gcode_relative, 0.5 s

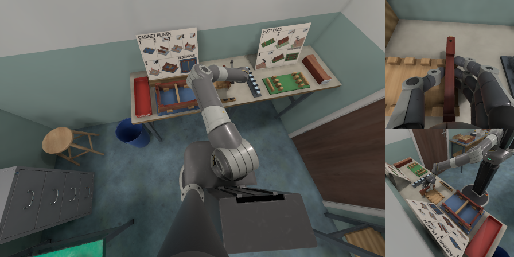R 815 -180 57, 71 9 -70, 13 -99 1, 16, tips 0 -21 176, 30 18 178, 0 18 178, -30 18 178. Base. Camera -3 153 903, 37 -2 -93, -6 -100 0

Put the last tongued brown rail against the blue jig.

G91 G1 X-0.3 Y-0.3 Z35.0 A0.0 B0.0 C0.0 S0.0
M100 (thumb) 0.0 20.9 -10.9
M100 (index) 0.0 -12.3 -5.6
M100 (middle) 0.0 -14.1 -5.5
M100 (ring) 0.0 -12.5 -4.9
